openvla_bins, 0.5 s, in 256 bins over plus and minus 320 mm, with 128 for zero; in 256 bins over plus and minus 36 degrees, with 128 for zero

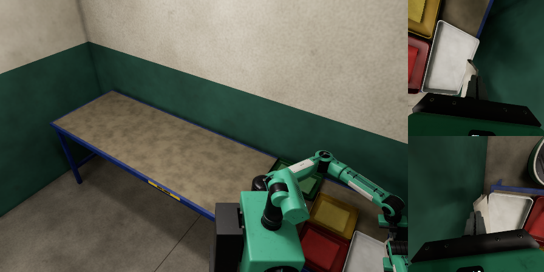R 827 612 1194, 33 81 49, -87 6 48, 2. L 909 478 1359, 33 81 49, 87 -6 -48, 3. Base. Camera 1470, 0 -78 -63

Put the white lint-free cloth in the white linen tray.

138 131 138 126 148 140 0 147 134 135 125 146 140 0 128 128 128
